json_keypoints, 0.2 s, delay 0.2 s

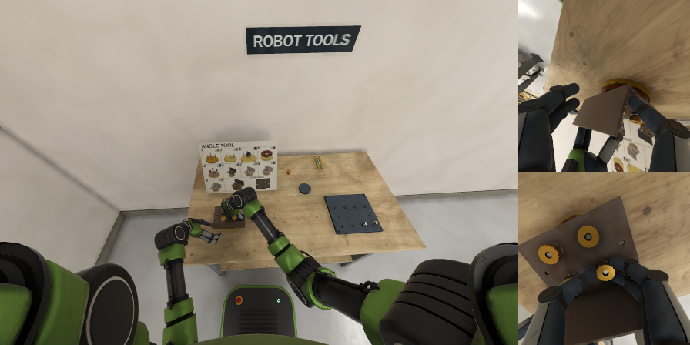R 466 124 71, 0 0 -100, -23 -97 0, 17, tips 0 -17 145, 12 18 147, -12 17 147. L 393 210 87, 17 -61 -77, 76 58 -29, 69, tips 0 44 145, 12 -42 146, -12 -42 147. Base. Head 0 52. Camera 108 1 887, 62 0 -78, 0 -100 0
{"right": {"points": [465.8, 124.4, 191.1, 470.2, 142.4, 71.1, 461.7, 106.1, 71.1], "thumb": [0.0, -17.0, 144.8], "index": [11.5, 17.5, 146.8], "middle": [-11.5, 17.1, 146.6]}, "left": {"points": [372.2, 282.7, 179.6, 426.8, 235.8, 73.7, 359.1, 183.6, 99.6], "thumb": [0.0, 44.2, 145.5], "index": [11.5, -42.3, 146.5], "middle": [-11.5, -42.3, 146.5]}, "base": [0.0, 0.0, 0.000], "head": [0.001, 0.901]}

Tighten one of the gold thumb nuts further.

{"right": {"points": [465.6, 124.0, 192.2, 471.4, 147.6, 72.2, 460.3, 100.3, 72.2], "thumb": [0.0, -23.6, 144.9], "index": [11.5, 23.7, 146.5], "middle": [-11.5, 23.3, 146.2]}, "left": {"points": [372.0, 282.9, 179.5, 426.6, 236.0, 73.7, 358.9, 183.8, 99.5], "thumb": [0.0, 43.2, 145.5], "index": [11.5, -42.7, 146.5], "middle": [-11.5, -42.7, 146.5]}, "base": [0.2, 0.0, 0.000], "head": [-0.001, 0.901]}
